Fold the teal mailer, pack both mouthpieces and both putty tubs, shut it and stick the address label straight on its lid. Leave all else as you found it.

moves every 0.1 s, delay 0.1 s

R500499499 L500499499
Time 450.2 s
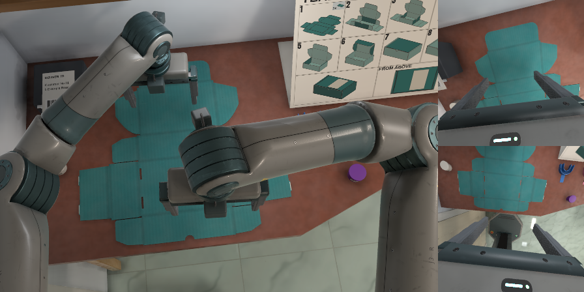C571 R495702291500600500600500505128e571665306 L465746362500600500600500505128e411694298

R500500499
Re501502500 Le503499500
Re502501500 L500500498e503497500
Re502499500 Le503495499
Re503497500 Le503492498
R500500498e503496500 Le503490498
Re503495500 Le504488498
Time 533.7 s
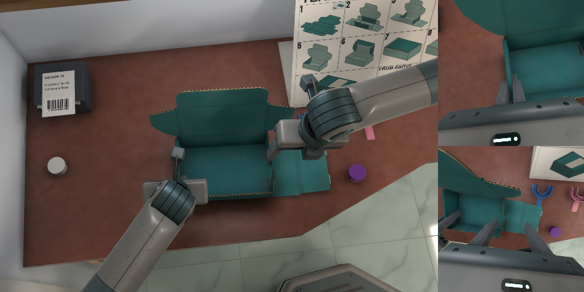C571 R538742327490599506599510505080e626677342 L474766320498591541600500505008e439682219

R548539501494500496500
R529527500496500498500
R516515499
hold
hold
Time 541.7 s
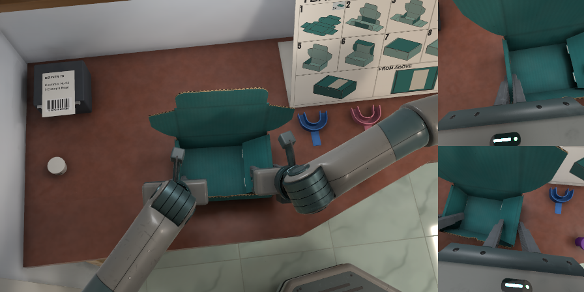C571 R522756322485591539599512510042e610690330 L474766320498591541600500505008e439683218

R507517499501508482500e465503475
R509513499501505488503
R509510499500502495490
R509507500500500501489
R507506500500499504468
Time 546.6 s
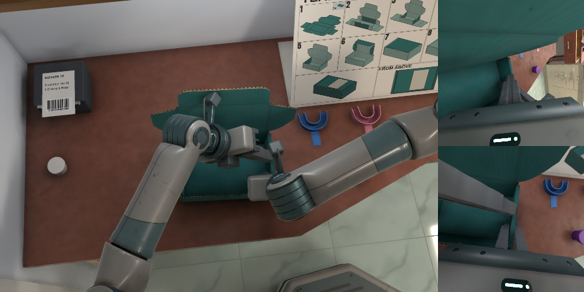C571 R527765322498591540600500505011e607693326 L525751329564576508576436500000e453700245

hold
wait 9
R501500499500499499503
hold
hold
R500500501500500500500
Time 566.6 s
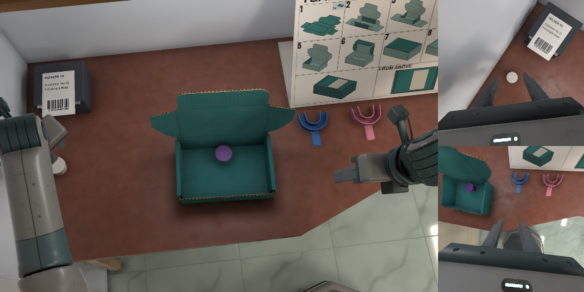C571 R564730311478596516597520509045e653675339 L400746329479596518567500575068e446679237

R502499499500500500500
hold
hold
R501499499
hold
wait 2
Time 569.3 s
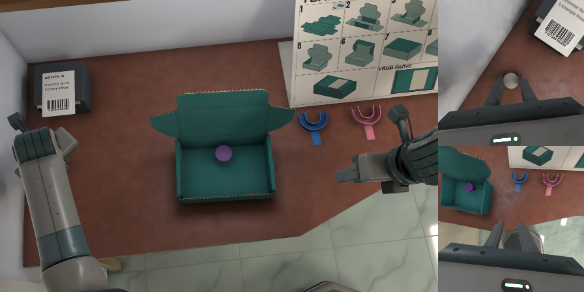C571 R564730311478596516597520509040e653675339 L400765330480596518566500575038e452686242

L536459493500508500500e480491472
L557463490500512499500
L572470488500516499500
L582476486500518499500
L586479486500519499500
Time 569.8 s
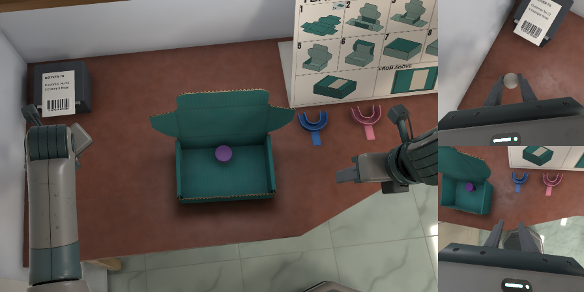C571 R564730311478596516597520509040e653675339 L414751328481596521574500568038e444684230

L587480485499520499500
L587480486499520499500
L587480485499520499500
L587481485500520499500e502502503
L588483486500519499500e504502508
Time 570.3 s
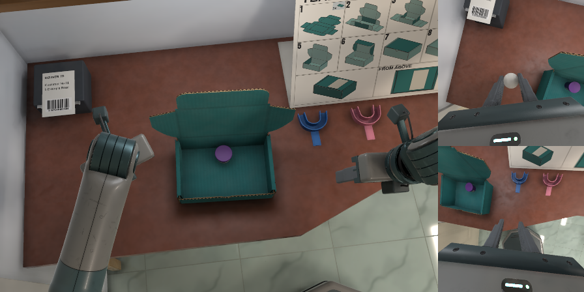C571 R564730311478596516597520509040e653675339 L447744323486596525589501546038e442686222

L589486486500520499500
L590491486499520499500
L589498487499520499500
L583513488499518499500
L573529492499516499500
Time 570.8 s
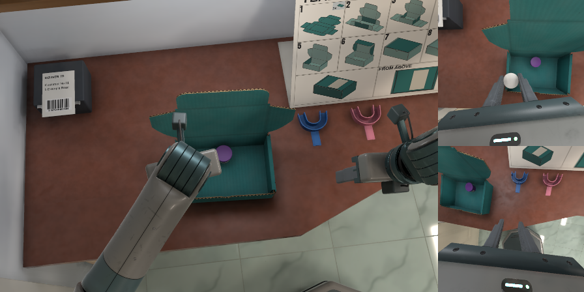C571 R564730311478596516597520509040e653675339 L481739318494596528598500521038e444688226

L552549498499511499500
L530565505
L512561508
L504547507501501500500
L501526504
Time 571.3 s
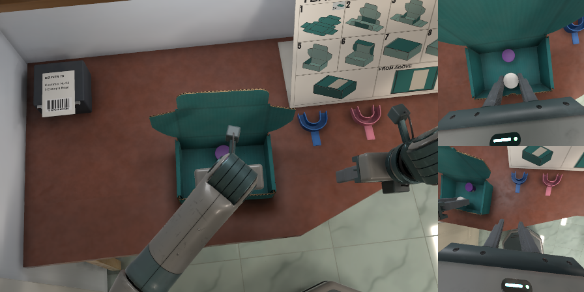C571 R564730311478596516597520509040e653675339 L501757318498596526600500507038e453700231

L500512501
hold
L500500500
hold
hold
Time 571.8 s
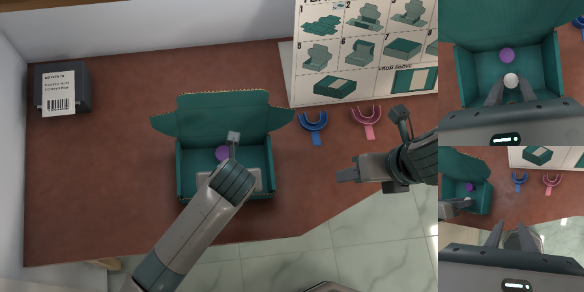C571 R564730311478596516597520509040e653675339 L501764319498596527600500506038e455703230

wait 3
L500499499
hold
hold
R498507514498500498500 L500499499500500500514
R495516529496499495500 L500496498500500500511
R491525547494499492500 L500480495e494489502
R489531558493498489504 L500461491
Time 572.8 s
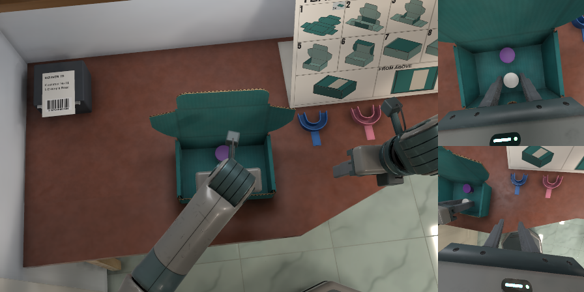C571 R563733316481597513598518509040e654675339 L501764319498596527600500506049e454703230

R487534564492498489500 L495440488
R488534565492498488500 L488431485499501499500
R489530558493499490500 L466439484498501497500
R491525548495499492500 L444455483497501494497
R495516531497499495500 L427472483496501492507
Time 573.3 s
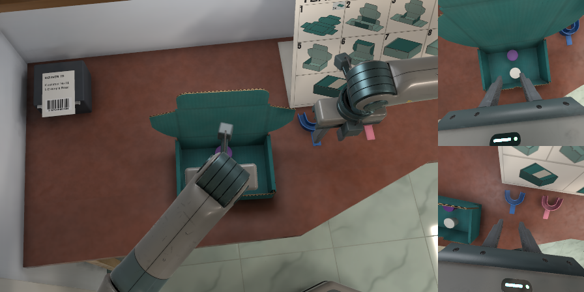C571 R558746340497600501599503511044e646675339 L495742315500596527600499506049e448693229

R498508516499500497503 L418479483496502491500
R500502505 L416482483496502492500
R501500501501500500495 L416483484497502492496
L417483484497502492500
L419484485497501492494
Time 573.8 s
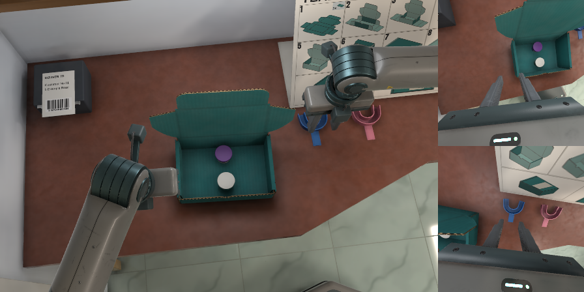C571 R556749346500600500599500511042e641676339 L463735308512597521599487504046e437682213

L431486487497501494504e492482490
L447489490498501496500
L469493493
hold
hold
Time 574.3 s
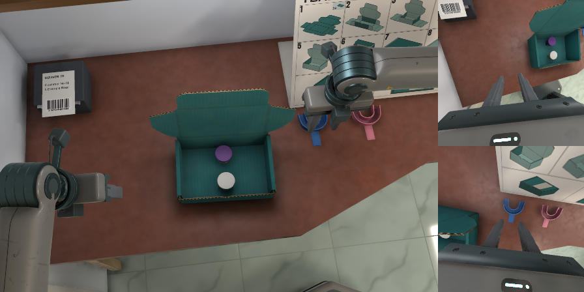C571 R556749346500600500599500511042e641676339 L439730304520596518598479502040e433675207

hold
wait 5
L502499500
hold
hold
R502511498
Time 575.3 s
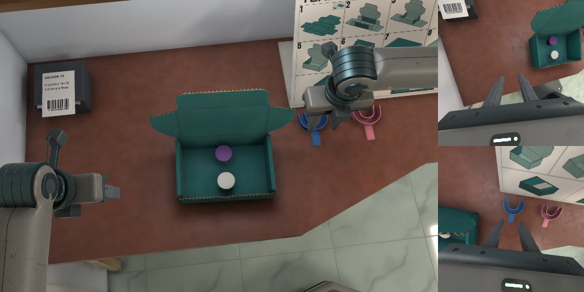C571 R556749346500600500599500511042e641676339 L439730304519596518598480502040e433675207

R503524497500499500500
R503541496
R503549497
R503544497500499501500
R502533498
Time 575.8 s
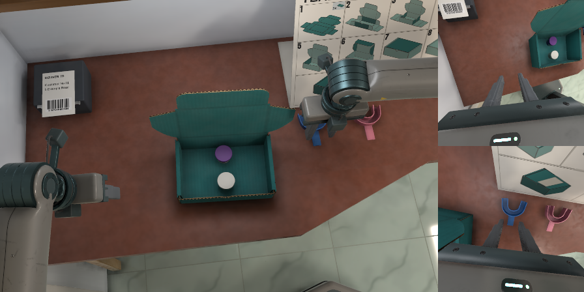C571 R557762346501600500599499512042e641681337 L439730304519596518598480502040e433675207

R501518499
R501507499500500500460 L502498499
R501502499500500500460
R501501499500500500473
hold
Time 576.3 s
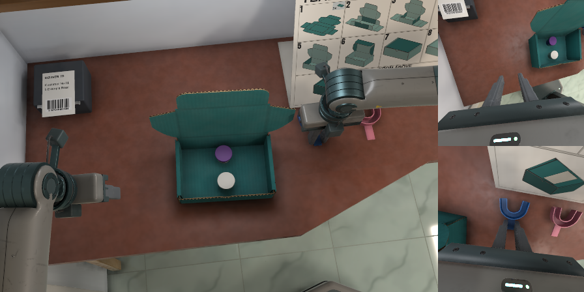C571 R557768345500600500599500513019e640685336 L439730304519596518598480502040e433675207

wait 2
R501489499
R501476496
R501460480500505500500
R500451459499509500500
R493453438499513500500
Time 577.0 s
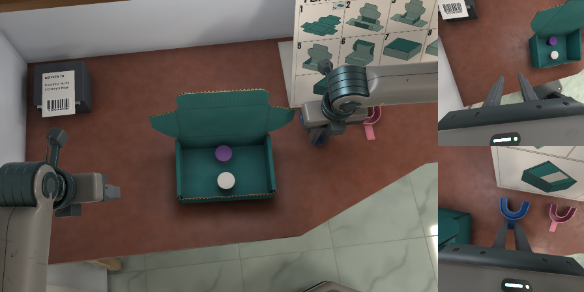C571 R557760343500600500599500510019e641683337 L439730304519596518598480502040e433675207

R484460428499513500500
R465467433
R446472445500505499500
R429477463500500499500
R418483477501498500500
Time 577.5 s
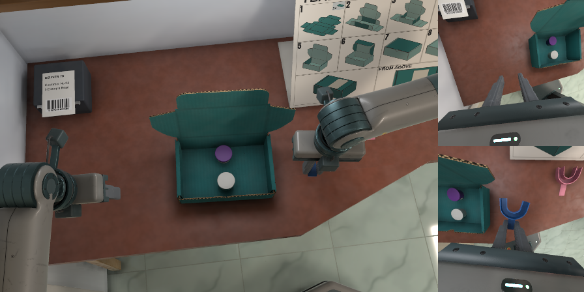C571 R546746319500600500600500497019e632680337 L439730304519596518598480502040e433675207

R413489488501496501500
R411493494501496501500
R411497497500496501500
R411500499500496501500
R416510501501496502500
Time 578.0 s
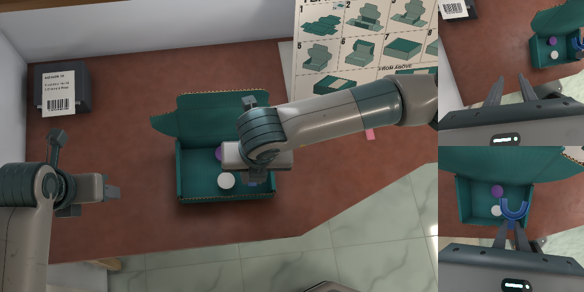C571 R511743314502600499600498502019e598675328 L439730304519596518598480502040e433675207

R425523502
R448545502502498502500
R472563501
R491563501
R500548502
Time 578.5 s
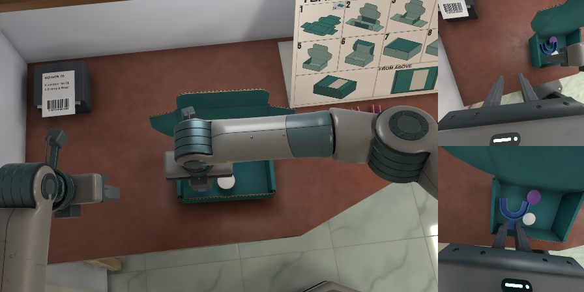C571 R487757314501600499600499505019e572676309 L439730304519596518598480502040e433675207

R502528502
hold
hold
hold
hold
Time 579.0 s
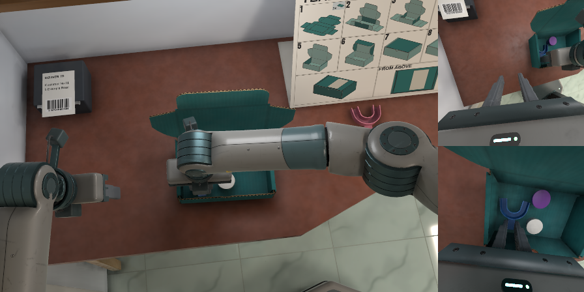C571 R487767314500600500600500505019e570682305 L439730304519596518598480502040e433675207

R502499499
R502499499500500500515
R502499499500500500508
hold
hold
R502490499
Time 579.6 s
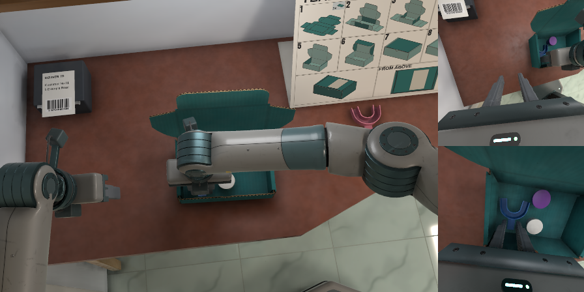C571 R487767314500600500600500505027e570682305 L439730304519596518598480502040e433675207

R502472499e501491506
R504450500e506480515
R509432501500499500500e511473522
R524432503500498500500e524474532
R548451507500497500500e545484543
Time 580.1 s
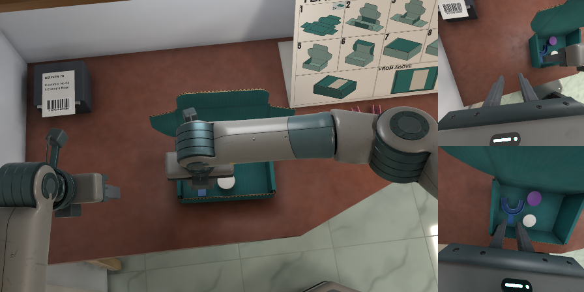C571 R488752315500600500600500506027e572677309 L439730304520596518598480502040e433675207

R570473510500497500503e565496549
R585490513500496500500e577505548
R591497514500496499500e581508542
R592501514500496499500
R591502515500497499504
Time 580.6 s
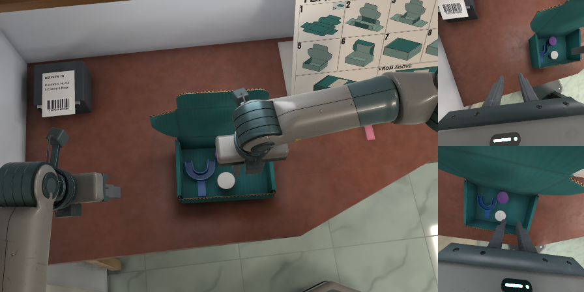C571 R515743320499600502599501510030e597675328 L439730304520596518598480502040e433675207

R591504516499497499500
R590505520
R589507525
R587508531499499499504
R584509536499500499500
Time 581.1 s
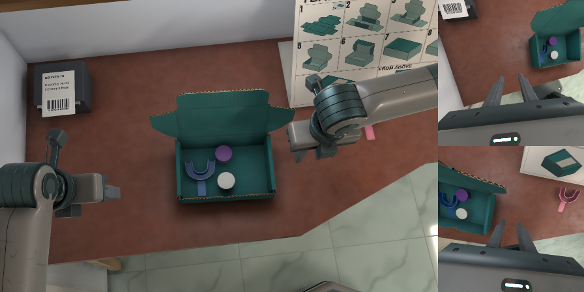C571 R549744328499600502599501514038e631676338 L439730304520596518598480502040e433675207

R582509539499501499500
R581509541
R576509540499502499505
R567507536
R550505528
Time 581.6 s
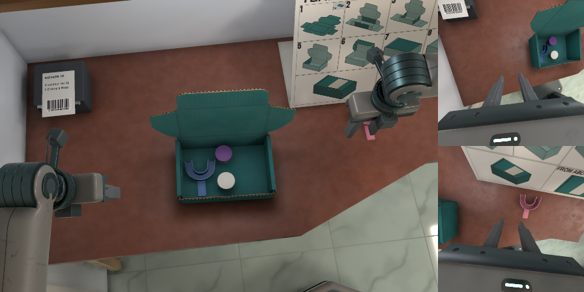C571 R580748344500600500599500512043e663674338 L439730304519596518598480502040e433675207

R531503517499501500500
hold
R505500502
hold
hold
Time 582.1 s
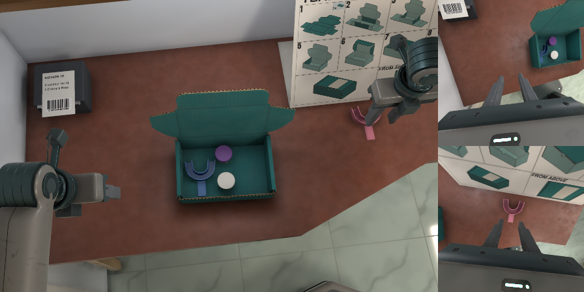C571 R590749350499600499599501512043e674673335 L439730304519596518598480502040e433675207

hold
hold
hold
R500500498
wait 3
R501510498501499500500
R501523497501498499500
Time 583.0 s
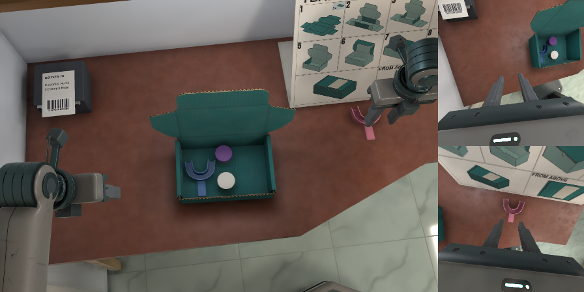C571 R590750350500600499599500511043e674673335 L439730304519596518598480502040e433675207

R502540496
R502549496501498500500
R502544497
R502533498501499500500
R501517499
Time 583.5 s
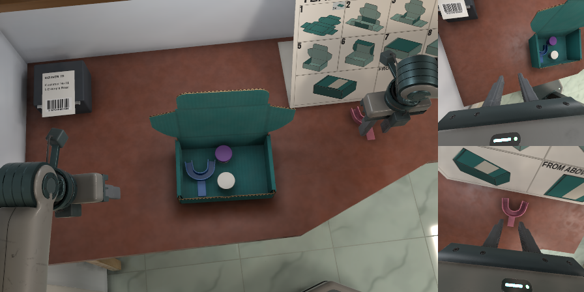C571 R590764349500600500599500514043e673680334 L439730304519596518598480502040e433675207

R501507499500499500460
R501502499500500500460
R501501499500500500472
hold
hold
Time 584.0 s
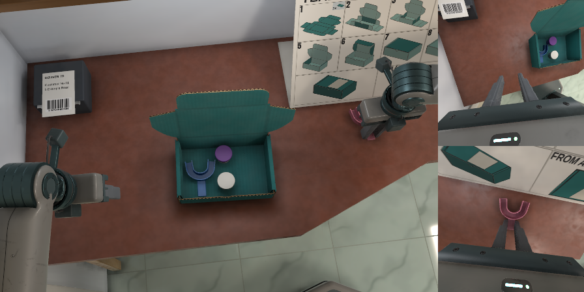C571 R590768349501600500599499514019e672682333 L439730304519596518598480502040e433675207

hold
R501489499
R499477497
R486463488500502500500
R472458475500504500500
R455462462500505500500
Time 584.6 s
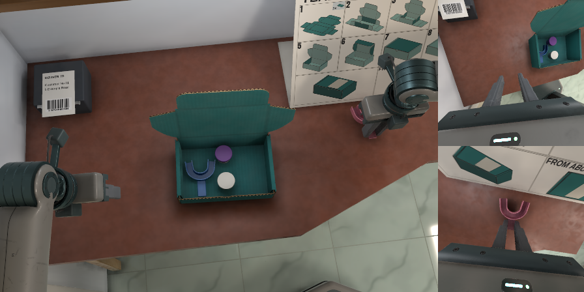C571 R588761347500600501599500513019e672680334 L439730304519596518598480502040e433675207

R445470452499506500500
R439476448499507500500
R436479447500507500500
R433481450500506500500
R431481455
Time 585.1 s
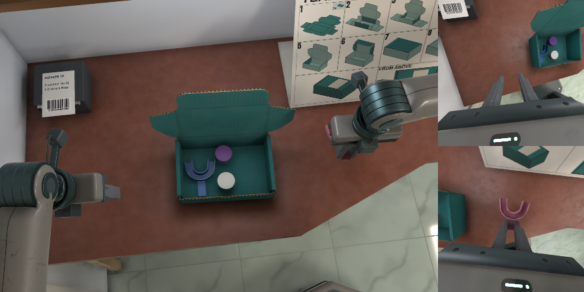C571 R566750329501600501600499505019e653679338 L439730304519596518598480502040e433675207

R426483464
R422484473501499501500
R419488482501498501500
R419493488501497501500
R424507492500498501500
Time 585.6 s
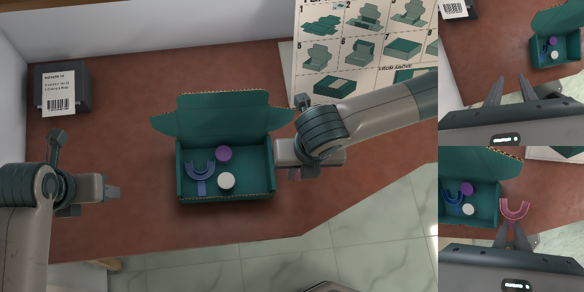C571 R536744316501600501600499503019e621679336 L439730304519596518598480502040e433675207

R434524495500498501500
R456548497
R477563499500499502500
R494560501
R501545501
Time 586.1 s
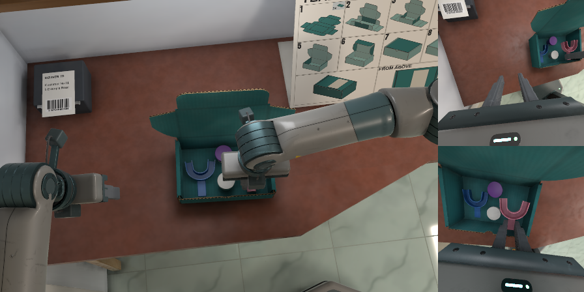C571 R515758314502600500600498505019e599682326 L439730304519596518598480502040e433675207

R503525501
R502511500
hold
hold
hold
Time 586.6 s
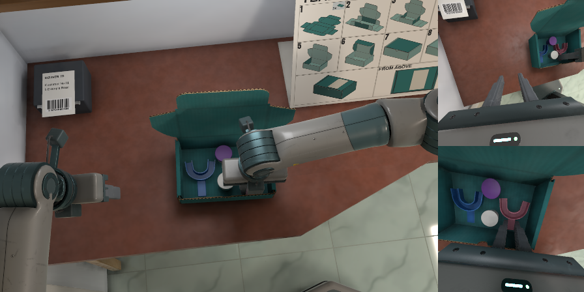C571 R515767315500600500600500506019e599688324 L439730304519596518598480502040e433675207

hold
hold
R502500500500500500514
R502500500500500500508
hold
hold
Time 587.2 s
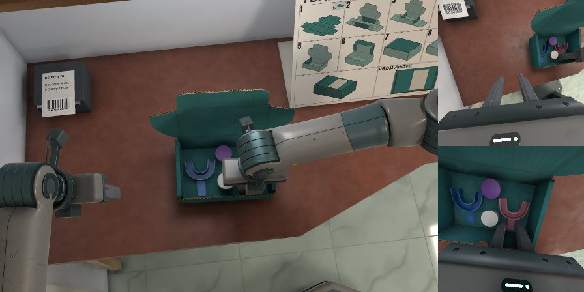C571 R515767315500600500600500506027e599688324 L439730304519596518598480502040e433675207

R501496499
R501481499
R501461499e499484506
R504439498501500501500
R510427496503500502505
R525430491507499504500
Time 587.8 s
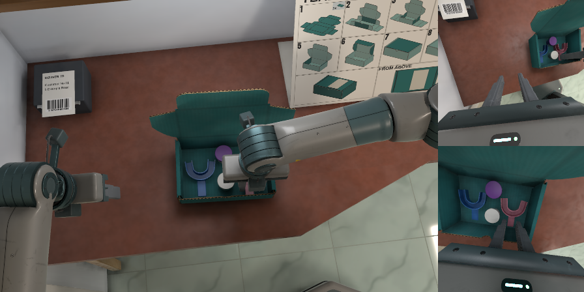C571 R515758315500600501600500506027e599684326 L439730304520596518598480502040e433675207

R540439486511499507508
R545455484512499508500
R542467485511499508500
R529480490508500505500
R516490494
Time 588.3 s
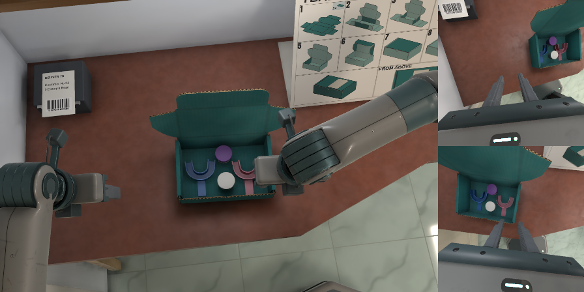C571 R527736310491599513599508507040e612674334 L439730304520596518598480502040e433675207

hold
hold
hold
hold
hold
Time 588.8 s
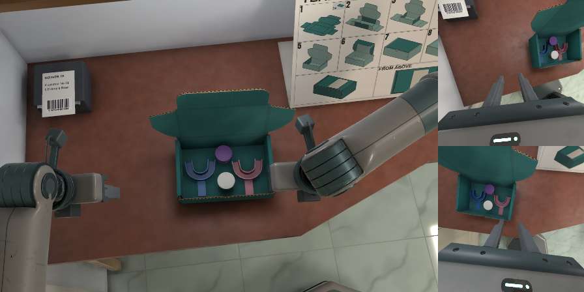C571 R531733309489598517599510508040e614673335 L439730304520596518598480502040e433675207

R502499499
R502499499
R502499500
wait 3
R509497505497511503500 L516491506504508502500
R516495511493524506503 L532484514508516505496
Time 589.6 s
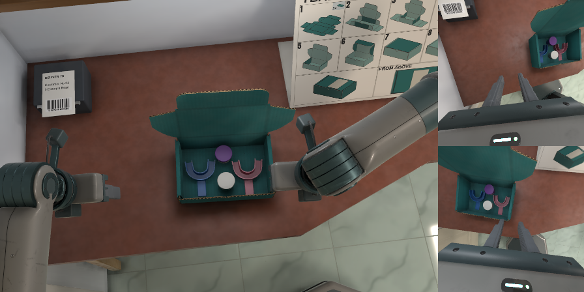C571 R531733309489598517599510507040e615673335 L439730304519596518598480502040e433675207

R525494519489538510500e542520504 L551474523512526509500
R531493523487546512504 L563468528515532512494
R534492527486552514500 L570465531517536513500
R533491530486554514504 L573463532518537513494
R530491534486555514500 L573463531518538513500e509497532
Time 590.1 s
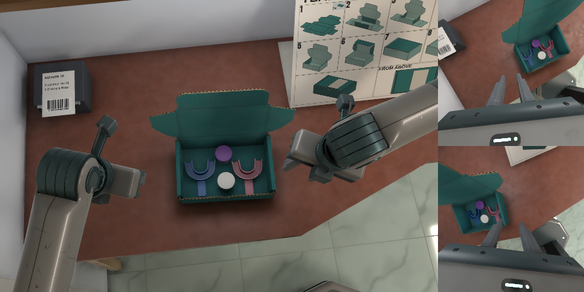C571 R540731316483598510590519460047e630679337 L457722312515595527595493469030e434675211

R525491541486554514504 L573463530518538513495e510496534
R515491552486552514500 L573463531518538513500
R505492561487548514503 L574463532517538512494
R495493561489540512500 L573465536517538512500
R491494553491532510500 L572468540517538512496
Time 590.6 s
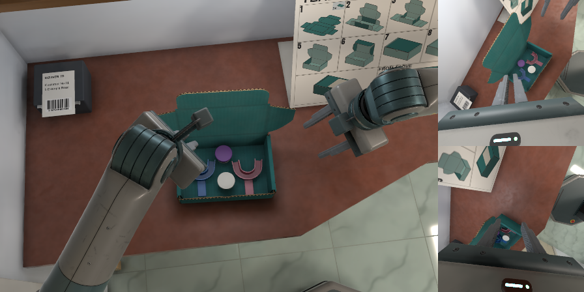C571 R547728334471595508535518408058e649685336 L485708325516590541565522428013e438673225

R492496535495520506500 L569474546517536512500
R495497518 L566479550516534512491
L558486547514530510500
R500498501501501501505 L548490541512524508500
L531495527508516505500
